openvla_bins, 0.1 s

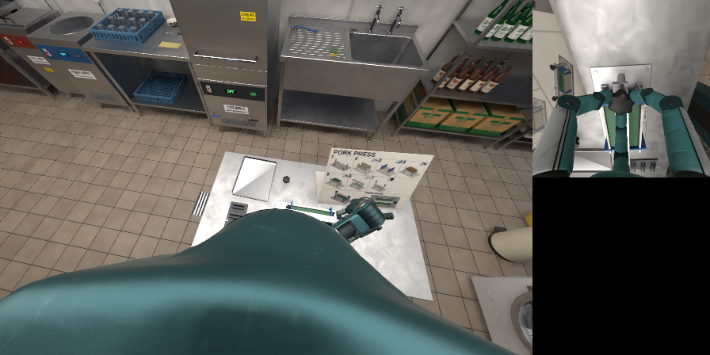R 337 173 728, 0 48 88, -69 64 -35, 32, tips 0 -24 152, 21 12 152, -21 12 152. Base. Camera 865, 0 -48 -88

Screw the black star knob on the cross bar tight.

128 128 128 128 128 128 58 128 128 128 130 129 128 127 129 127 128 128 128
